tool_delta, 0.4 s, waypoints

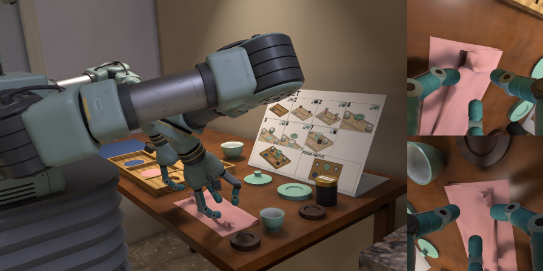R 19 375 814, 38 89 25, -92 32 23, 40, tips 0 -28 146, 24 14 147, -24 14 147. L -68 372 980, 37 89 26, 12 -32 94, 40, tips 0 28 146, 24 -14 147, -25 -14 147. Base. Camera 442, -2 24 97, 100 7 0

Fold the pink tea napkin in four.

R493487474493507500501t500501500i500500500m499500500 L497509474507507500499t500500500i500500500m500500500 B500500500
